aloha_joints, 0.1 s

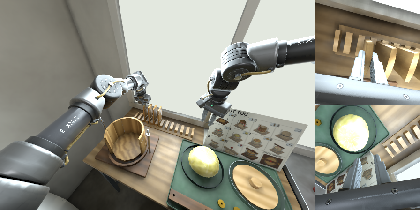R joints 130 22 -126 109 -60 29 -143, 500 -194 315, -1 -1 -100, 70 71 -1, 25. L joints 96 -1 -135 34 -50 33 -56, 762 163 170, 24 -8 -97, -29 -96 0, 12. Torso joints 754. Base. Camera 136 8 682, 78 7 -62, 9 -100 0
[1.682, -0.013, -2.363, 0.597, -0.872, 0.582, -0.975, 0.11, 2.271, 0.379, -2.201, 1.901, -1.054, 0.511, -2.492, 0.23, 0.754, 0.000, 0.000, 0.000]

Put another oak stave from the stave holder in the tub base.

[1.681, -0.017, -2.369, 0.587, -0.871, 0.591, -0.975, 0.00, 2.271, 0.379, -2.201, 1.902, -1.054, 0.510, -2.491, 0.23, 0.754, 0.000, 0.000, 0.001]
